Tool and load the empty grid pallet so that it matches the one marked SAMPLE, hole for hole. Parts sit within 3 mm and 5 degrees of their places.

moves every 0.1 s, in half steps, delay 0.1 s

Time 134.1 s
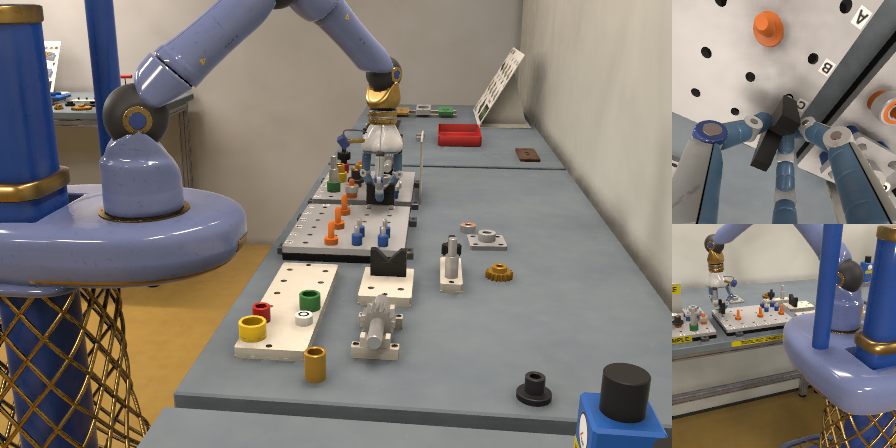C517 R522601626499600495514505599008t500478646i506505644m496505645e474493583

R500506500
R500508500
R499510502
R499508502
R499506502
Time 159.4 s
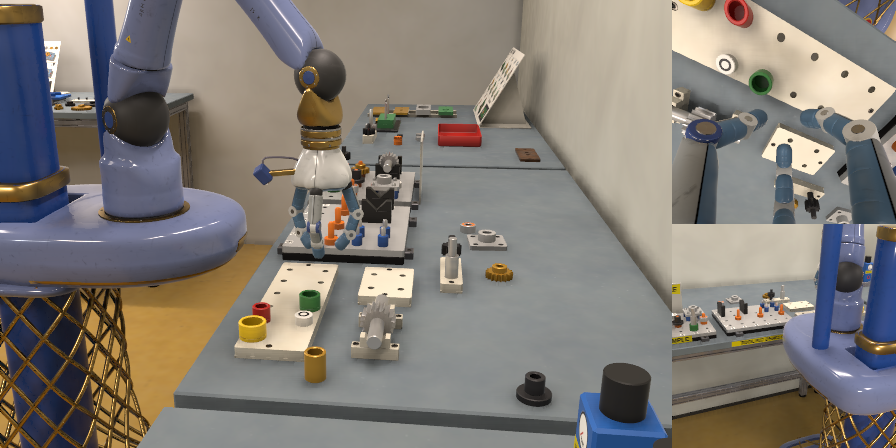C517 R493590509501600498520502598039t500472647i524513646m476514646e441472538

R485498445500502500500
R484500449500502500500
R483502454500502500500
R486502456
R488508460500502500500
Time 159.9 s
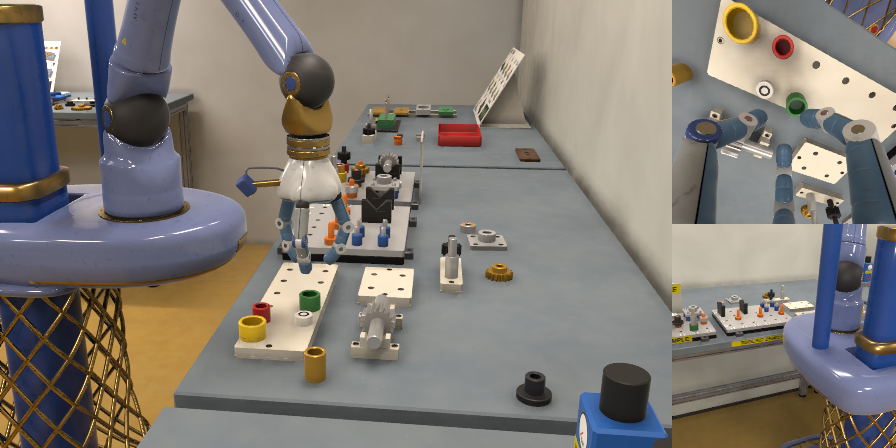C517 R489590495501600499521501598039t500472647i524513646m476514646e440474532

R492518468
R495526478
R497526490
R498526499
R498524503
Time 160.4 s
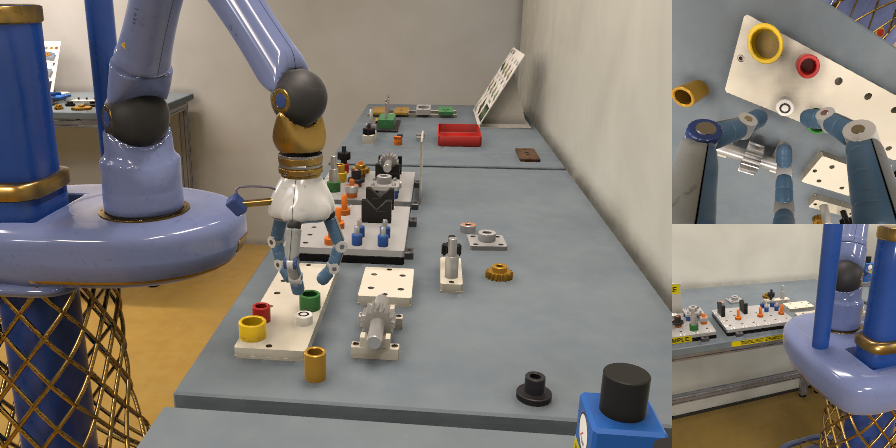C517 R487596488501600499522501598039t500472647i524513646m476514646e442477526

R498520503
R499512502
hold
hold
hold
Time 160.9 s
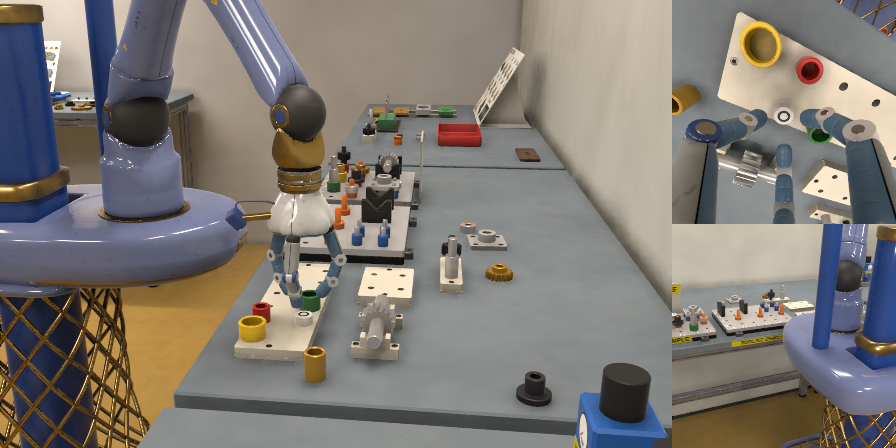C517 R487600488501600499522501598039t500472647i524513646m476514646e443479524

R502502501
R502506501
R499510502
R499512502
R499510502
R500510500
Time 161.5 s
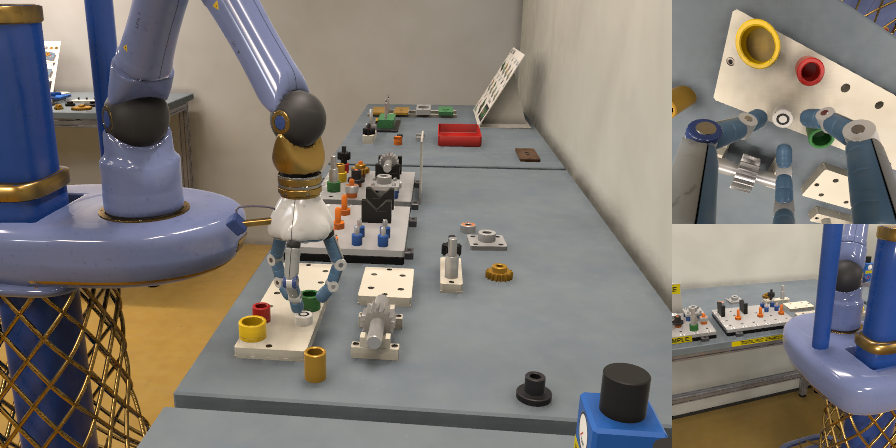C517 R487602488501600499522501598039t500472647i524513646m476514646e444479524

R500510500
R501512498
R501510498
R503510500
R502510501
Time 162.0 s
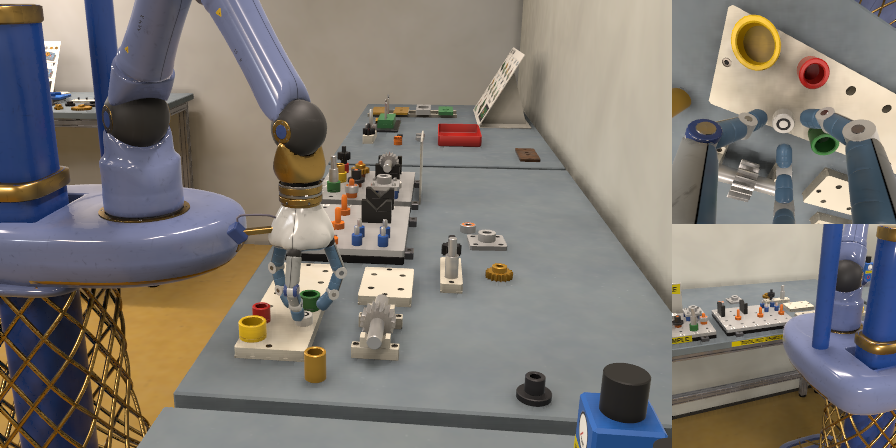C517 R487605488501600499522501598039t500472647i524513646m476514646e446481522

R499510502
R499510502
R500510500
R501510498
R501506498
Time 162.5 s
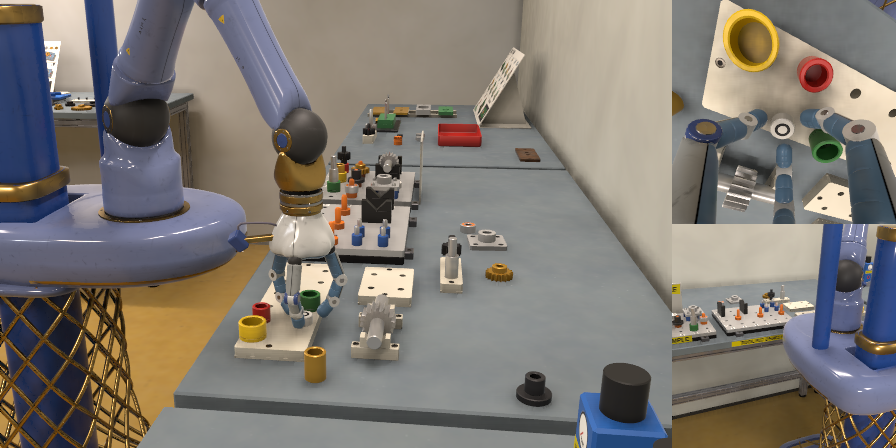C517 R487608489501600499522501598039t500472647i524513646m476514646e447482521

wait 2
Rt500502500i498499500m501499500
Rt500505500i496498500m504498500
hold
Rt500505500i496498500m504498500
Rt500505500i496498500m504498500
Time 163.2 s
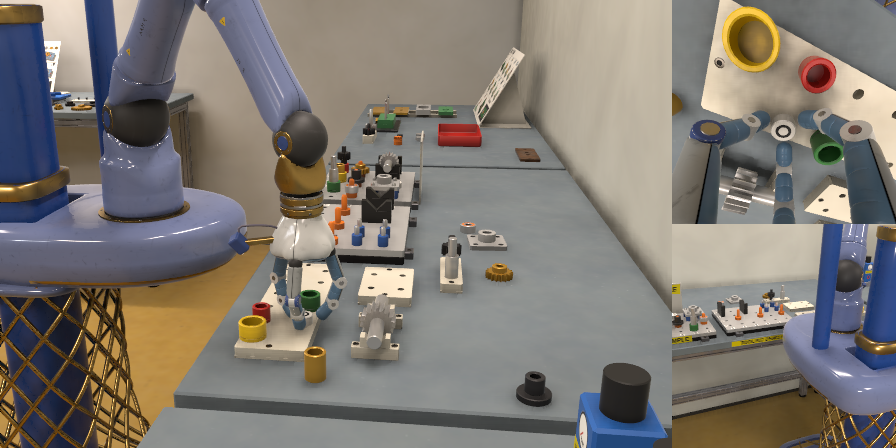C517 R487609488501600499522501598032t500476647i521512646m479513646e447483521

Rt500505500i496498500m504497500
Rt500505500i496498500m504497500
Rt500499500i496498500m504497500
Rt500502499i499500500m500499500
Rt500508496i492495496m507496496
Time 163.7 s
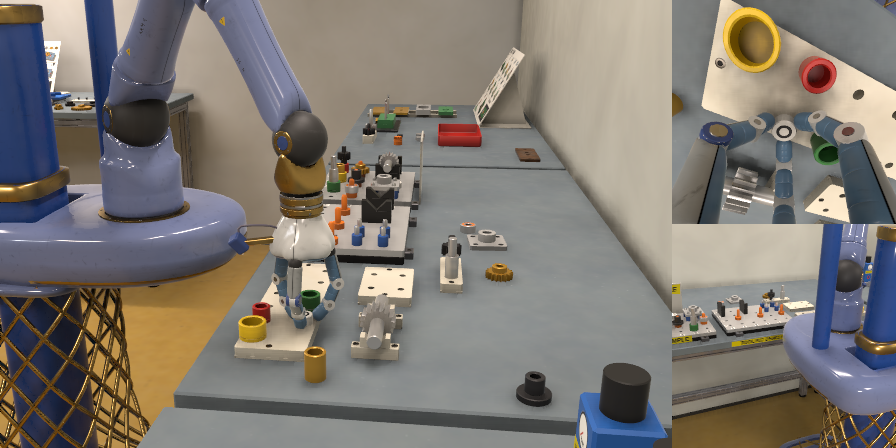C517 R487609488501600499522501598023t500480647i517510647m483510647e447483521

Rt500515494i485491492m514492492
Rt500518492i480488488m520489488
R500500500
hold
R499496502
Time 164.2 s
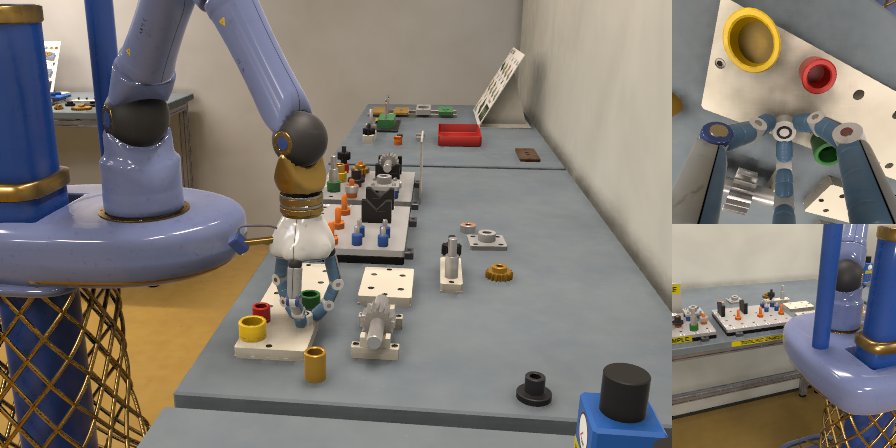C517 R487609488501600499522501598020t500482646i516509646m485509646e447483520

R499490502i481488488
R500488503
R500488503
R500488503
R500488500
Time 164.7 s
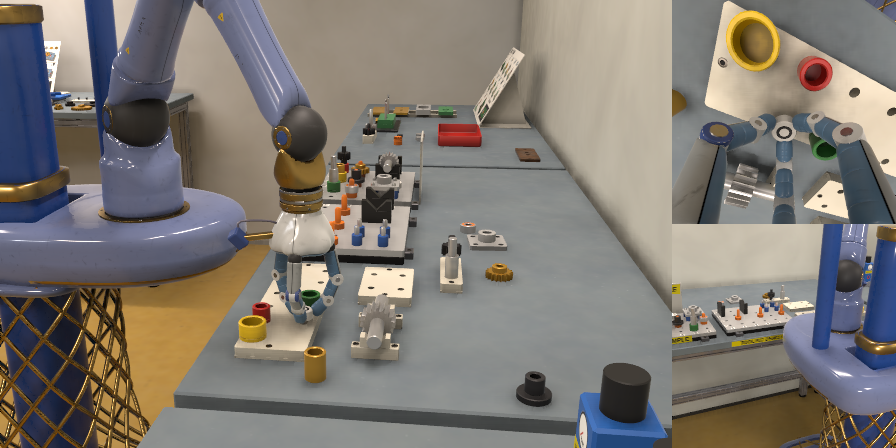C517 R487607489501600499522501597020t500482646i516509646m485509646e446482522

R501488498
R500490500
hold
hold
hold
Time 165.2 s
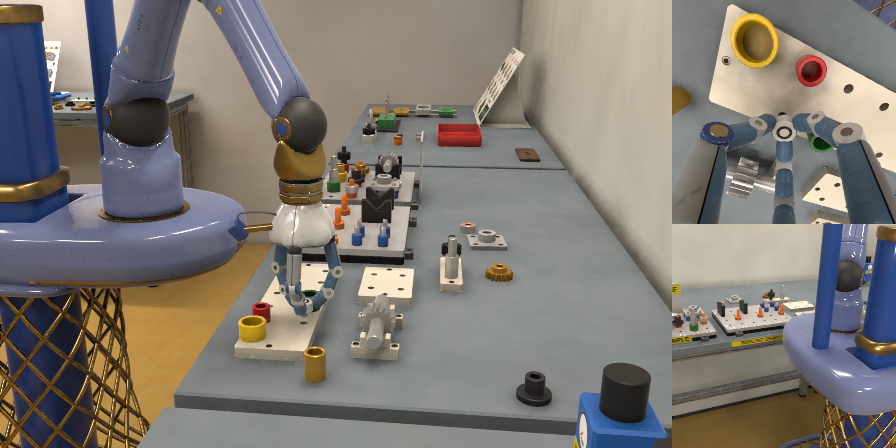C517 R487604489501600499522501597020t500482646i516509646m485509646e445480523

R500490500
R500480500
R498474499
R498472499
R500468500
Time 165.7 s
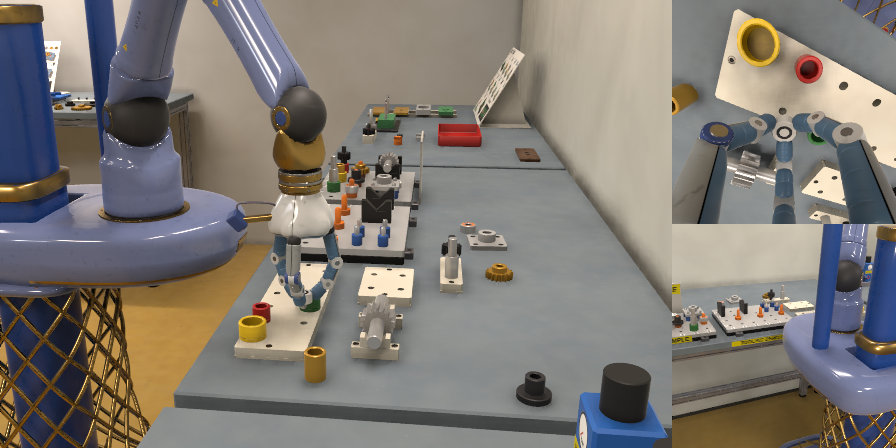C517 R487600489501600499522501598020t500482646i516509646m485509646e444479524

R502466501
R504466508
R506470518502498501500
R511480531502494501500
R516492541500492500500
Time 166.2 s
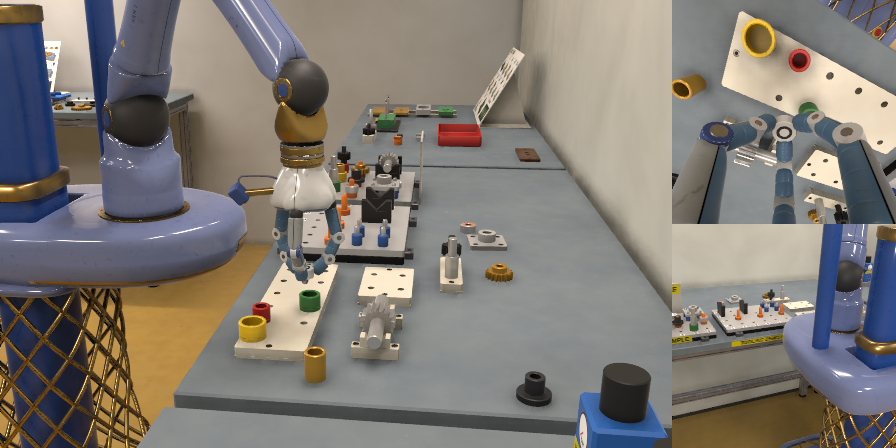C517 R488591491500600499521501598020t500482646i516509646m485509646e440475529

R518500548500492500500m518488489
R520502552500492500500
R521502557500490500500
R521500560500490500500
R521498560502490501500
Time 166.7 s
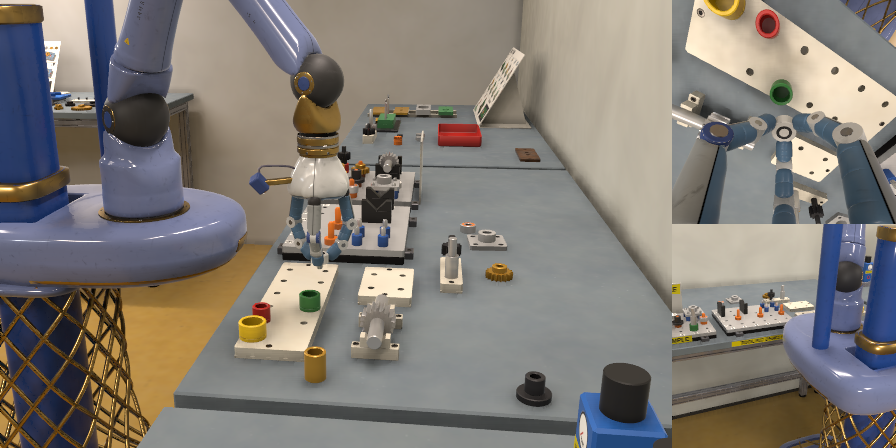C517 R493591505501600499513501599020t500482646i516509646m485509646e441473534

R522498559503490500500
R521498560501490498500
R519498563500490500500
R520498565500490500500
R522500563500488500500
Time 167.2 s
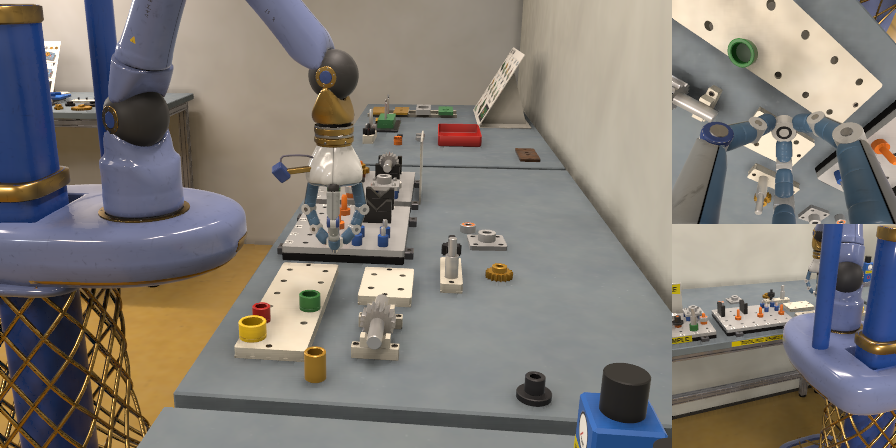C517 R498591522501600499503501600020t500482646i516509646m485509646e443472540

R523502564502488501500
R526502567503490500500
R527502565501490498500
R526502567500488500500
R525500565500488500500
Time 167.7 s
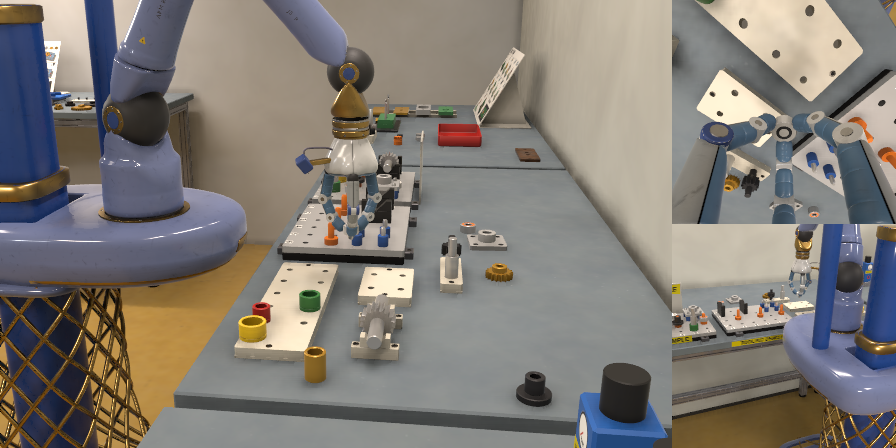C517 R505591540501600499493501600020t500482646i515509646m485509646e447472545

R523498564501490498500
R522498563501490498500
R523498561500490500500
R522500559500490500500
R522500559501490498500
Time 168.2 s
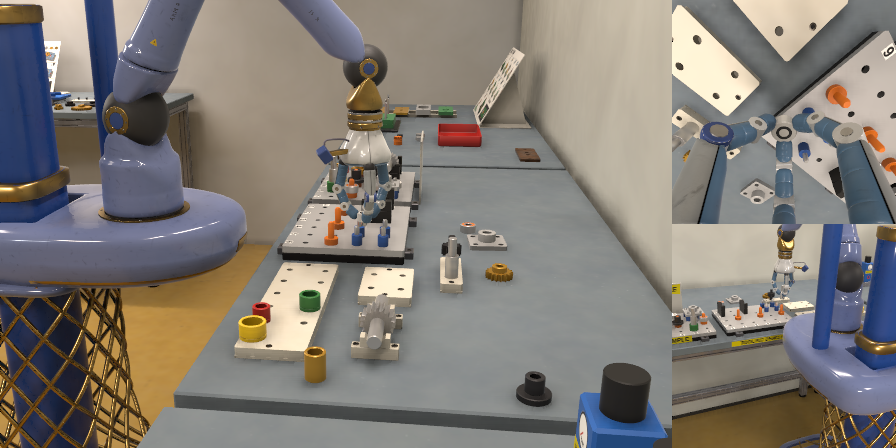C517 R512591557501600499483501599020t500482646i515509646m485509646e451474550

R521500557503490500500
R522498559500490500500
R522500556500490500500
R521502555501490498500
R520502552501492498500
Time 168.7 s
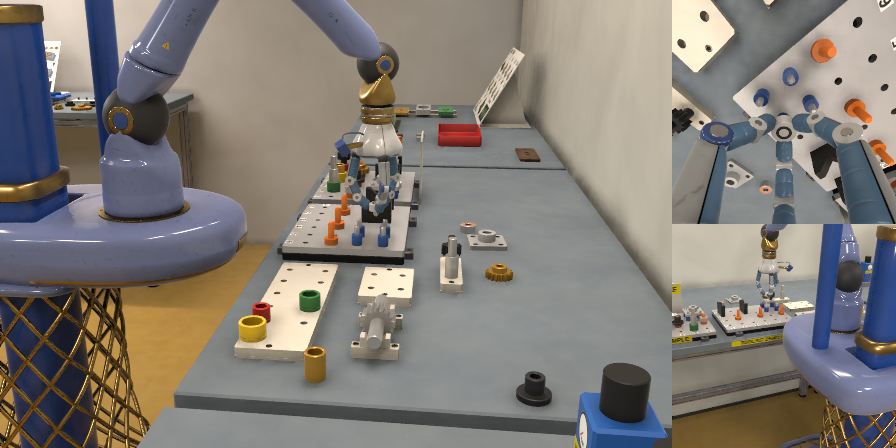C517 R517591573501600499474501596020t500482646i515509646m485509646e457477554

R518500548500492500500
R516498544500492500500
R516500538501494498500
R512508533
R509518525t500516492m518487488
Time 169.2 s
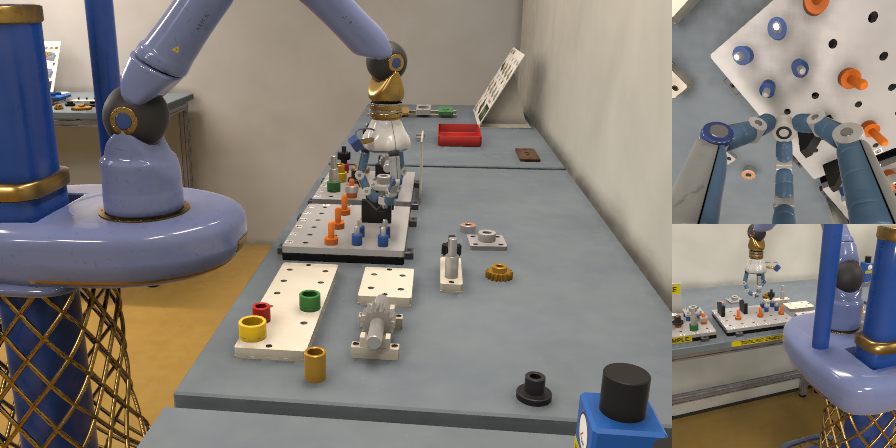C517 R522592585501600499467501595020t500482646i515509646m485509646e463480558

R506524515
R502526504
R500524500
R498518499
R498510499
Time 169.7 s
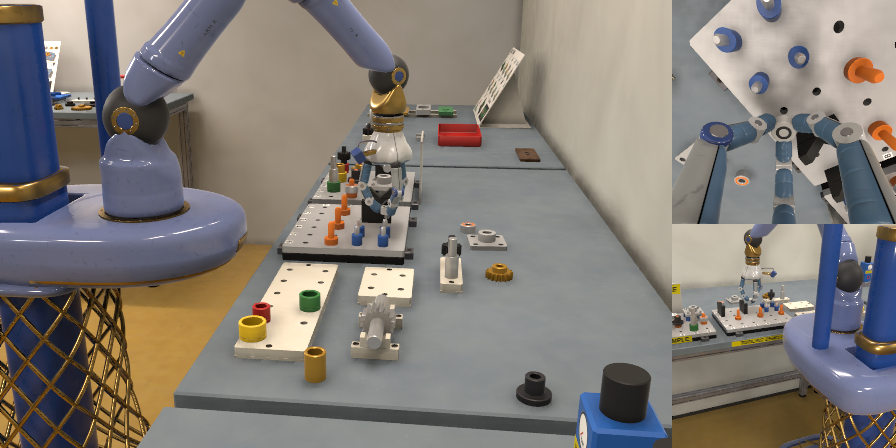C517 R523598587501600500467501595020t500482646i515509646m484509646e467483560

hold
hold
R500502500
R500504500
R500506500
R498508499
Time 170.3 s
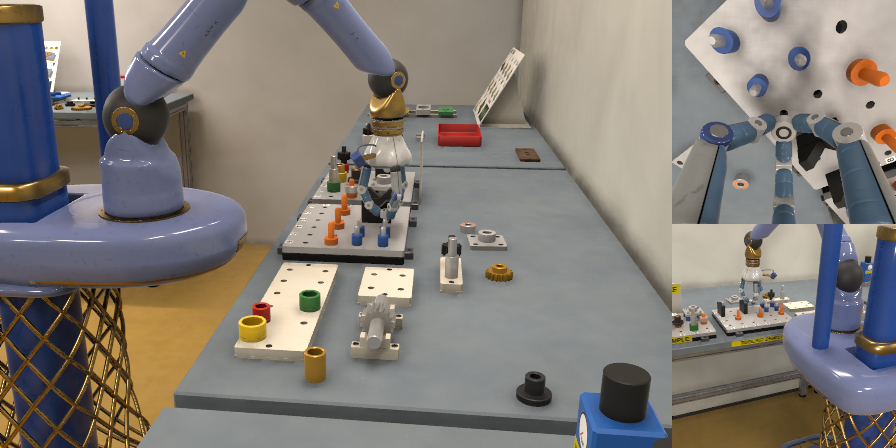C517 R523600587501600500467501595020t500482646i515509646m484509646e468484560

R498508499
R498508499
R500508500
hold
R498502499
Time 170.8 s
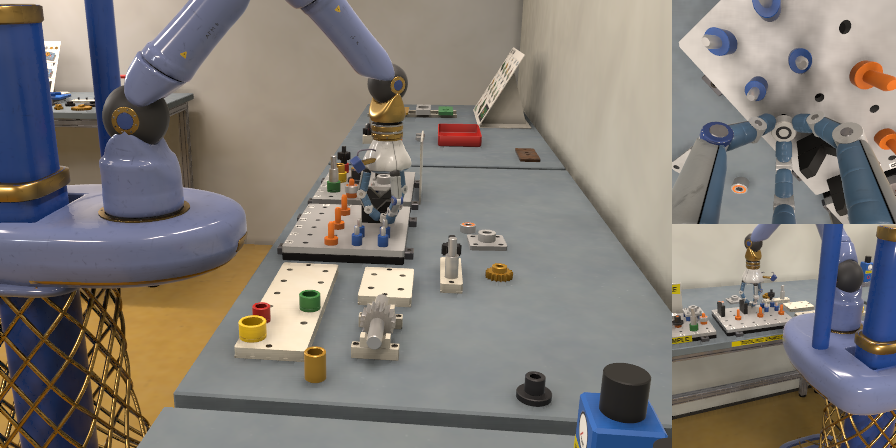C517 R523602587501600500467501594020t500482646i515509646m484509646e469484560

R498500499498500499500
hold
hold
hold
R501502498
R501504498
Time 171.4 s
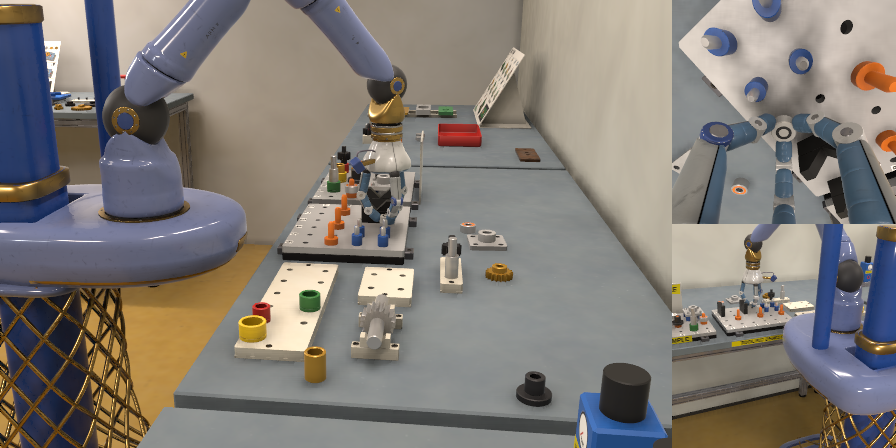C517 R523602587502600499467502594020t500482646i515509646m484509646e469484560

R500504500
R500506500
R499506502
R499508502
R499508502
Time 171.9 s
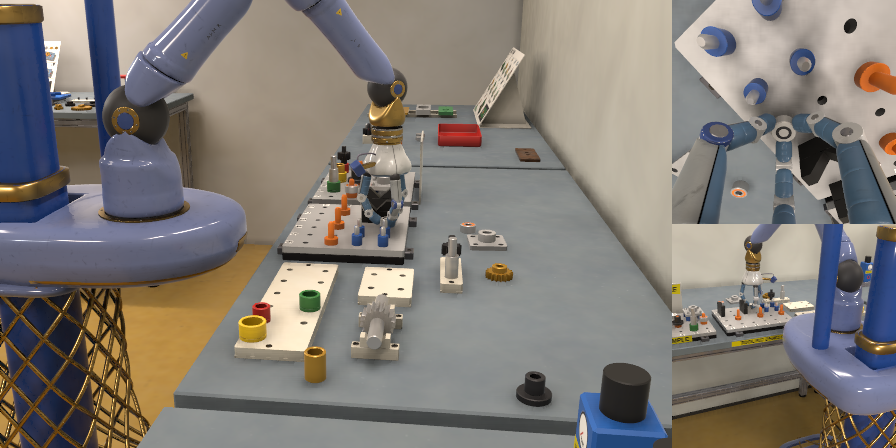C517 R523604587502600499467502595020t500482646i515509646m484509646e470485561

R500508500
R500508500i483488489m518487489
R500506500
R500504500
R500502500
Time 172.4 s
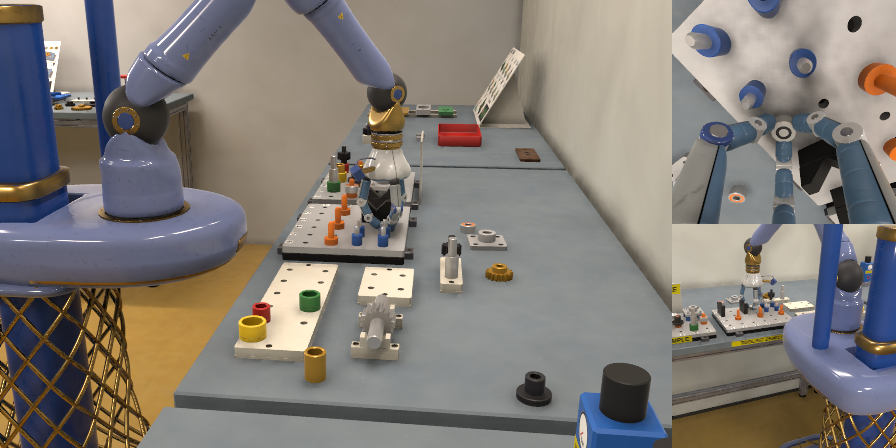C517 R523606587502600499467502594020t500482646i515509646m484509646e471486561

hold
hold
Rt500508496i491494495m509493495
Rt500501500i499500500m501500500
Rt500499500i501500500m499500500
Rt500499500i501501500m499501500
Rt500498500i502501500m498501500
Rt500498500i502501500m498501500
Rt500497500i502501500m498501500
hold
Rt500497500
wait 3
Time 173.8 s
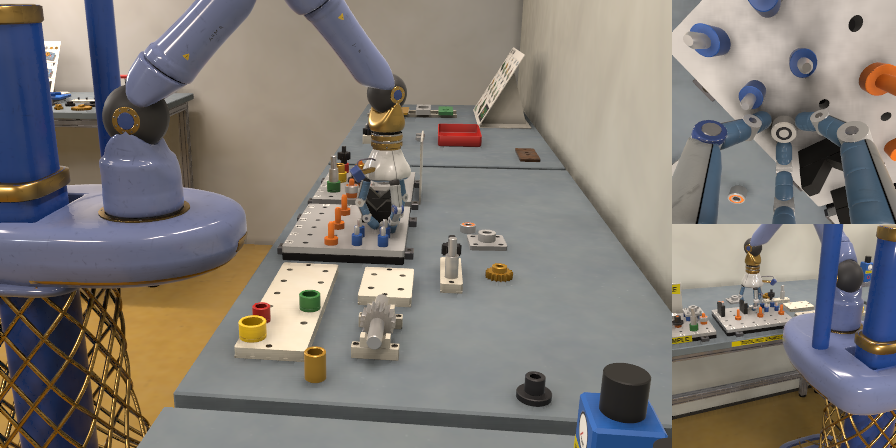C517 R523606587502600499467502594029t500476646i519511646m481511646e471486561

R500492500
R500484500
R500478500
R501474498t500501500
R498468499i501501500m499500500
R497464500t500497500i504502500m497502500
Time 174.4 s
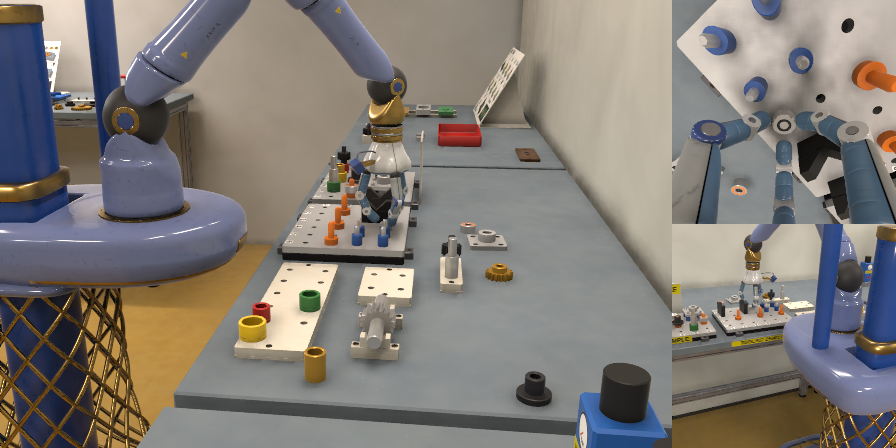C517 R523602587502600499467502594030t500476646i519511646m481511646e469484560

R497460500t500496500i504503500m496503500
R498462496
R491472480500498503500
R482486465500496503500
R478494457500494500500
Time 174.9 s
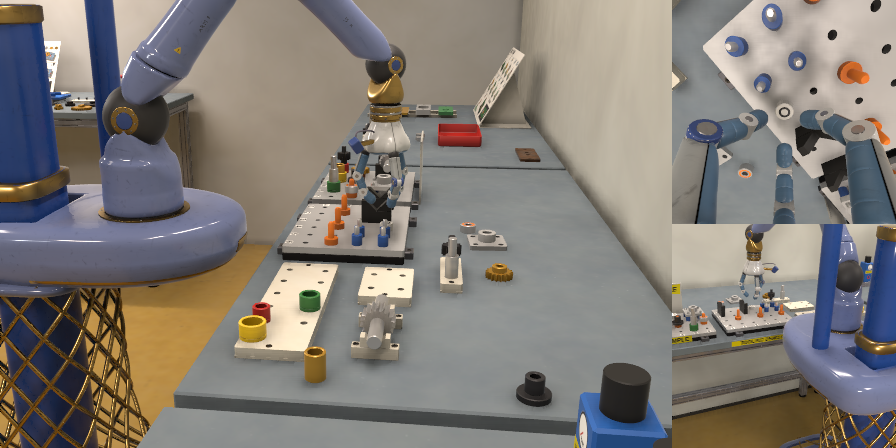C517 R522592585502600499467501594038t500473646i523514646m477514646e463480559

R476496453500494500500
R476498450500492500500
R474498446499492502500
R472498445499492502500
R471500444500492500500
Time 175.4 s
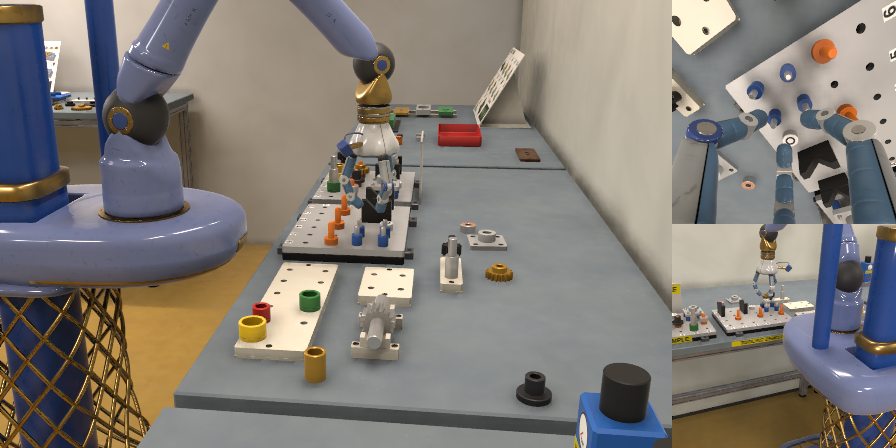C517 R515591572502600499461501592038t500473646i523514646m477514646e456476553

R469500442500492500500
R468498444499492502500
R468496444499492502500
R466494443500490500500
R466496440500490500500
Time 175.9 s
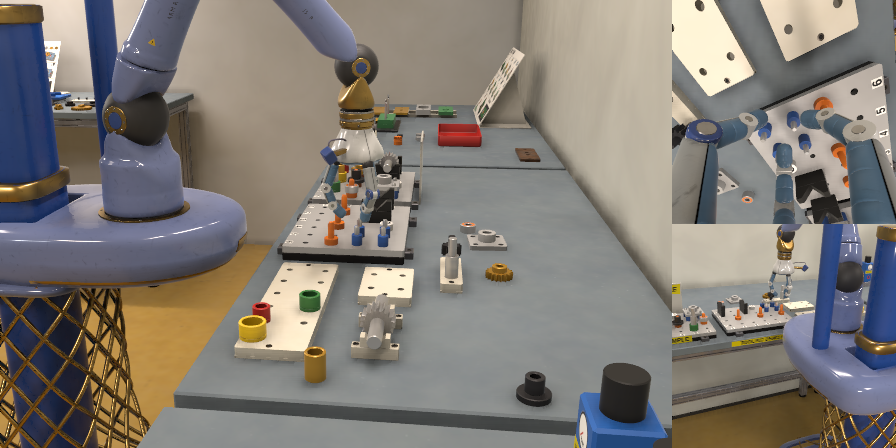C517 R507591557502600499454501589038t500473646i523514646m477514646e448472549

R468498437499492502500
R468500437499492502500
R467502436499492502500
R467502438499492502500
R466504440499490502500
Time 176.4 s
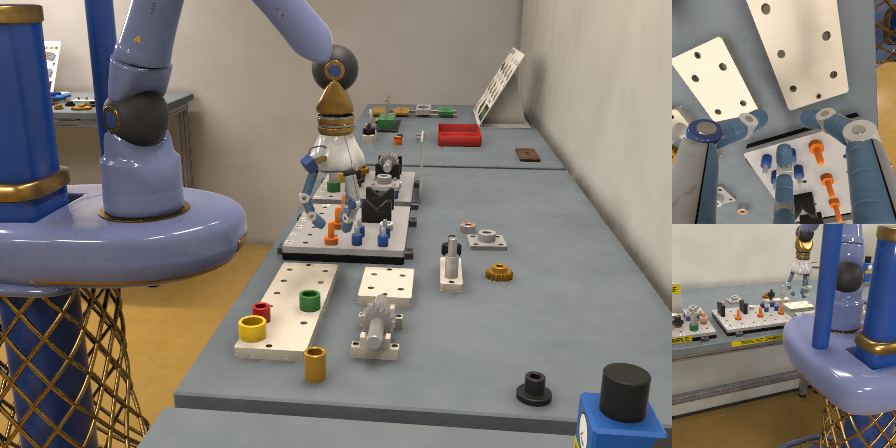C517 R498591539502600500446501584039t500473646i523514646m477514646e441470545

R466502440500490500500
R467500438500492500500
R469498440499492502500
R468498441499492502500
R469498442500492500500
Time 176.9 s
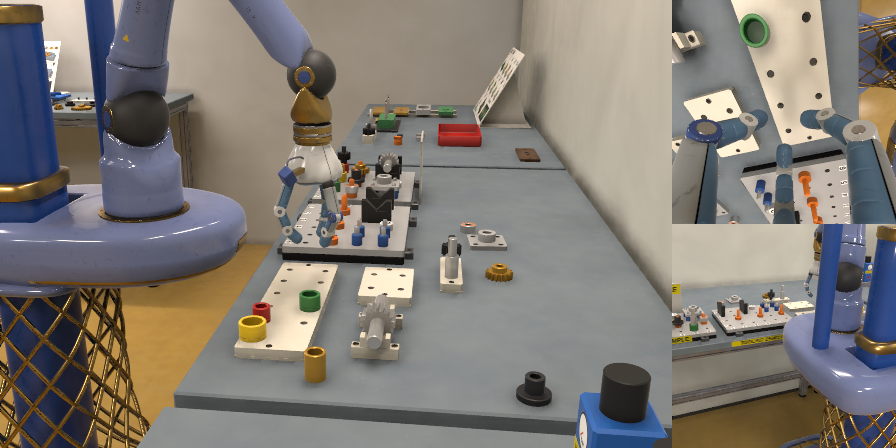C517 R489591523501600500439501579039t500473646i523514646m477514646e436470541

R471496444500492500500
R471498446497492500500
R471500449497492500500
R473500450500492500500
R474500452500492500500
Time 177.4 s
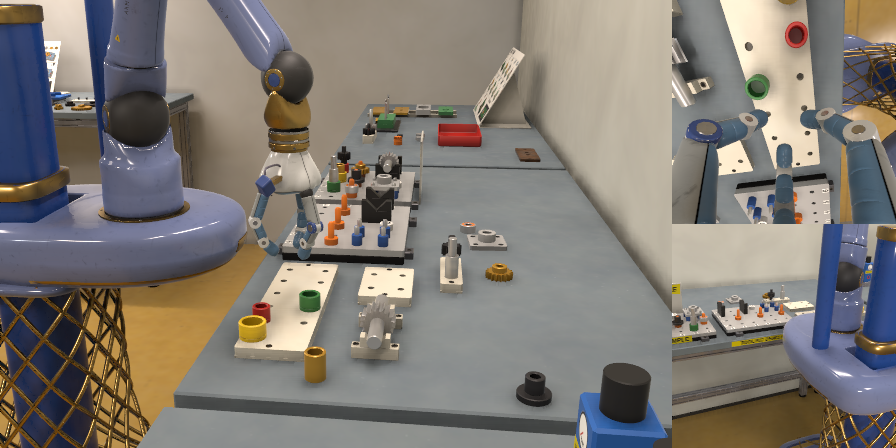C517 R481591508501600500433501574039t500473646i523514646m477514646e432470537

R476502453499494502500
R476502456499494502500
R479500458500494500500e486506476
R480500461500494500500e481506475
R480506467e483508474
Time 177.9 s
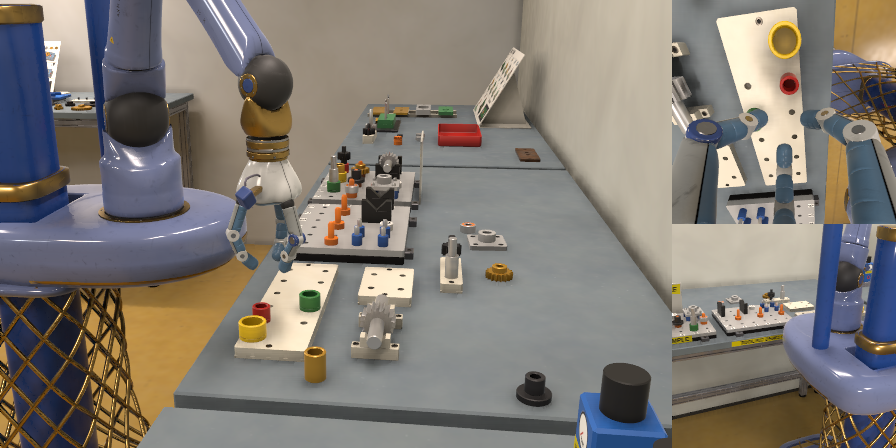C517 R475591495501600500429501570039t500473646i523514646m477514646e429471531

R486512473500496500500e486510473
R491520485e490510471
R497524495e494512472
R500524500e496512476
R500522500e499510482
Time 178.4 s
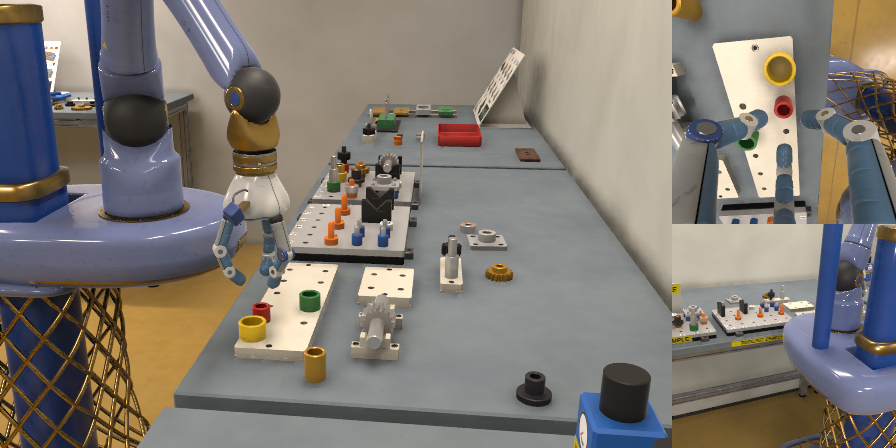C517 R471595489501600500427500568039t500473646i523514646m477514646e426474523

R500512500e500504490
Re500500497
hold
hold
R500502500
R500508500e499504492
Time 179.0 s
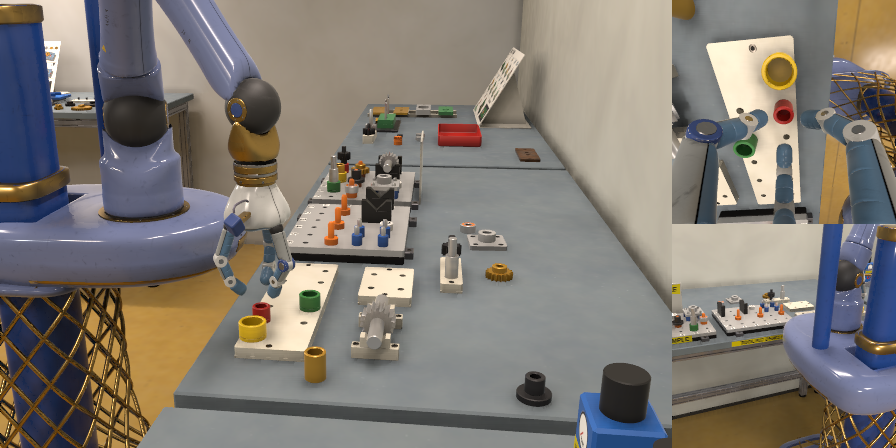C517 R471598489501600500427501568039t500473646i523514646m477514646e426476521

R500512497e497508488
R500512497e497508488
R500510500e499506489
R499510502e499504492
R500512500e502506491
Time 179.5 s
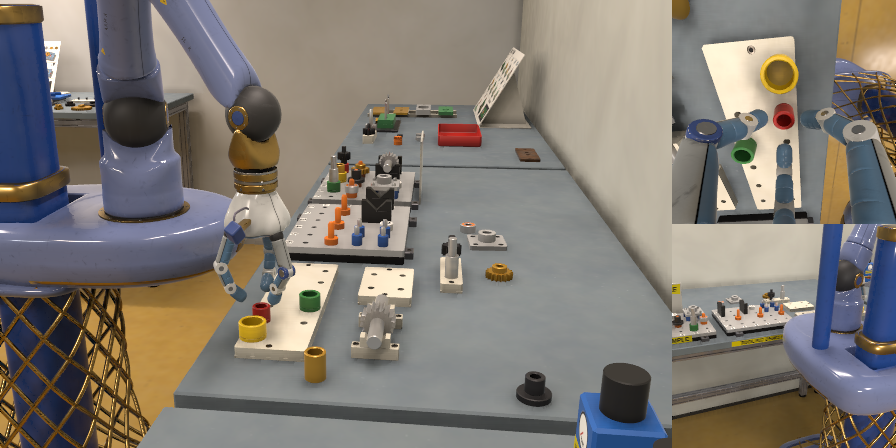C517 R471601489501600500427500568039t500473646i523514646m477514646e426477518

R501510498e503506492
R501510498e503504492
R500510500e504504495
R500510500e504504495
R500512500e505504494
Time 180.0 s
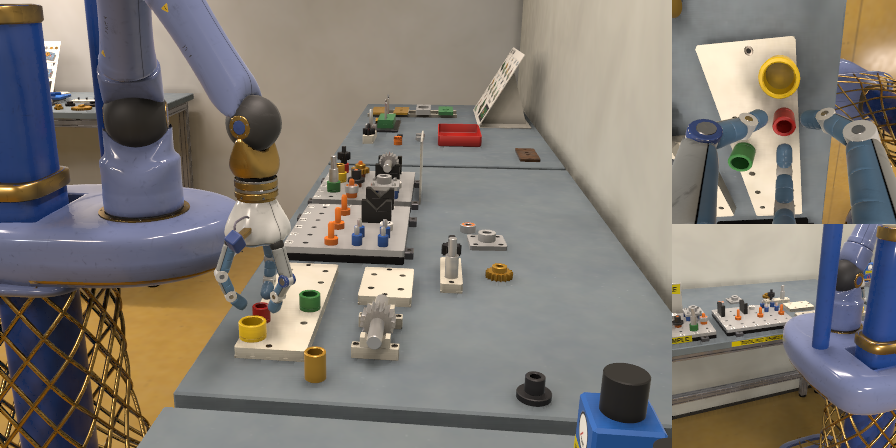C517 R471604489501600500427500568039t500473646i523514646m477514646e426479516

R502512501e505504494
R500512503e505504494
R497512500497500500500e504504495
R498510499
R500506500500500500500
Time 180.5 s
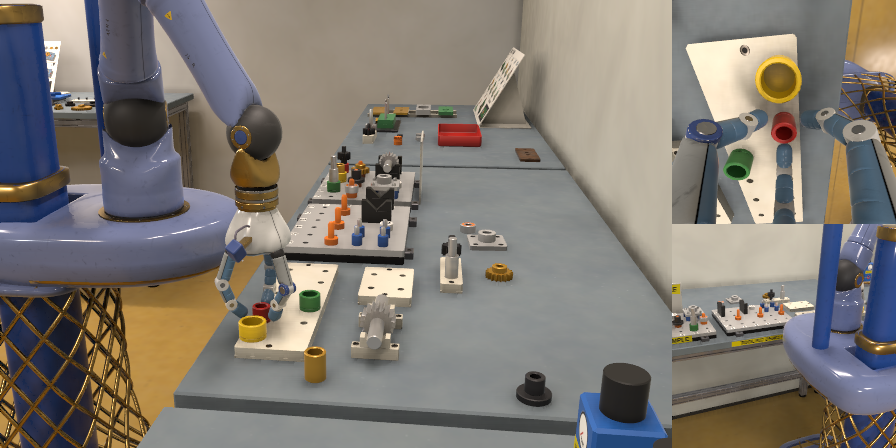C517 R471607489501600500427501568039t500473646i523514646m477514646e428480514

hold
hold
Rt500501500m500499500
Rt500505500i497498500m503497500
hold
Rt500505500m504498500
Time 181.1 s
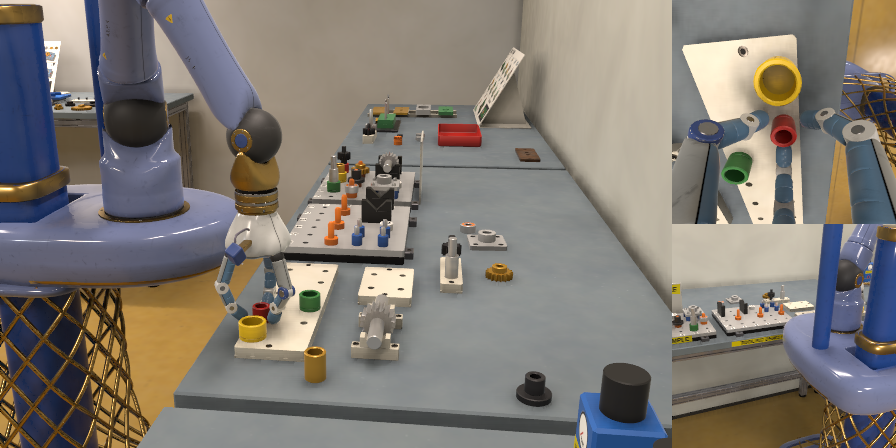C517 R471608489501600500427501568035t500475646i522513646m478513646e428481513

Rt500505500i497498500m504498500
Rt500505500i497498500m504498500
Rt500505500i497498500m504498500
Rt500499500i497498500m504498500
Rt500499500i497498501m499500500
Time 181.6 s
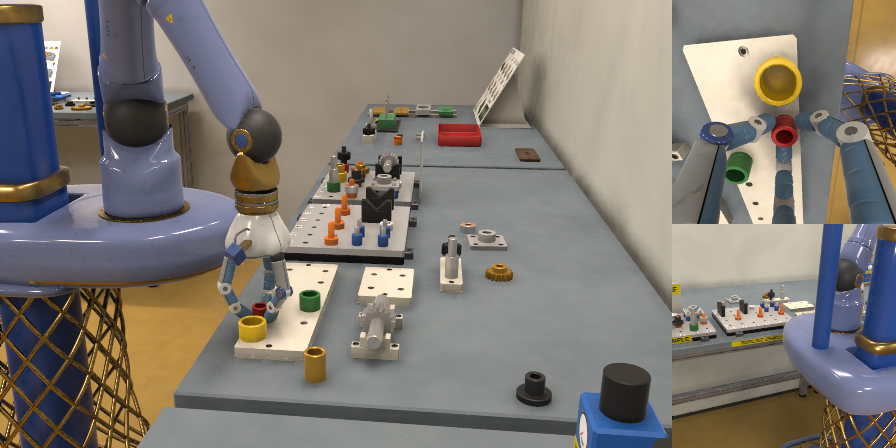C517 R471608489501600500427501568024t500481647i518511646m482510647e428481513

Ri497498501
Rt500503499i498499499m503498499
Rt500508497i492496496m511494496
Rt500511495i489494493m514492493
Rt500512494i487492492m515492492
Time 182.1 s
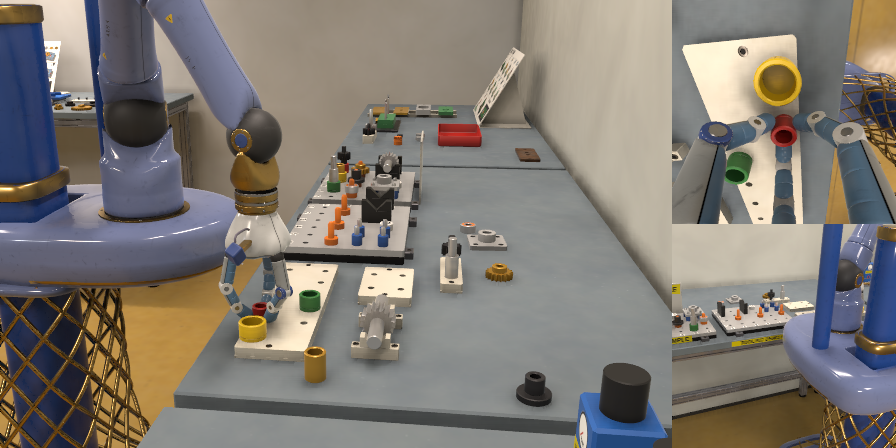C517 R471608489501600500427501568022t500481647i516509646m483509647e428481513

R500496500
R500492500t500511495m514492493
R500488500
R498488499m514491493
R497488500
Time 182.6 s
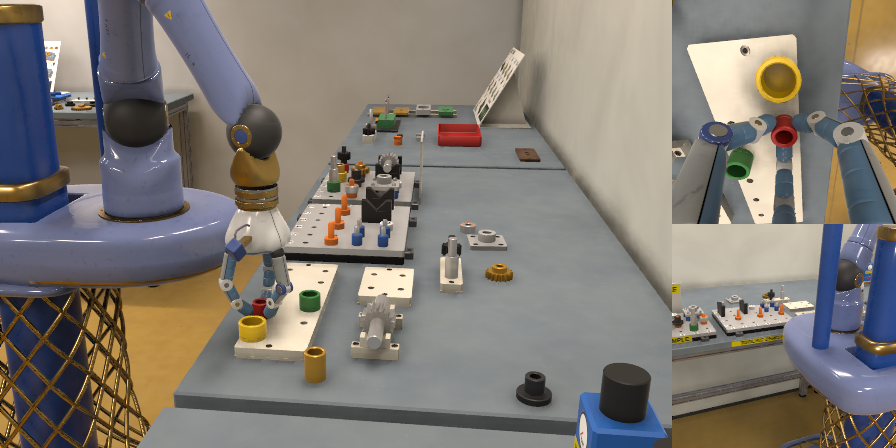C517 R471606489501600500427501568021t500482646i516509646m484510646e427480514

R499488502
R500486500
R500490500
hold
hold
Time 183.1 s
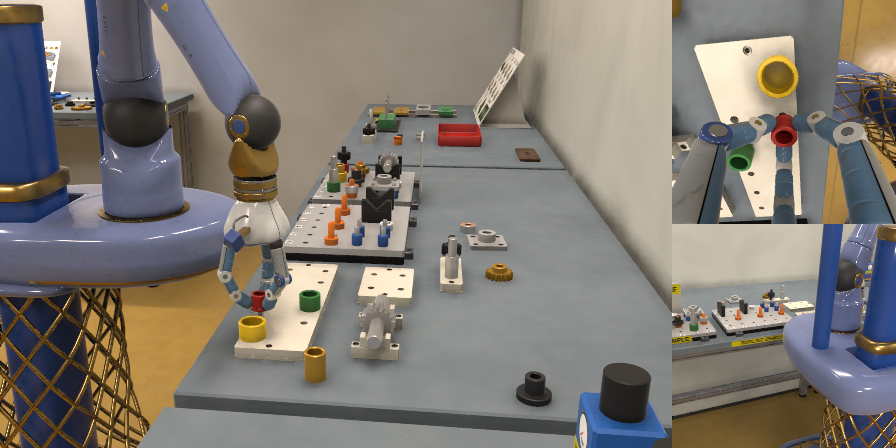C517 R471603489501600500427501568021t500482646i516509646m484510646e426478516

R500490500
R500482500e488494506
R501476498e483494505
R501474498e482494506
R500470500e481492508
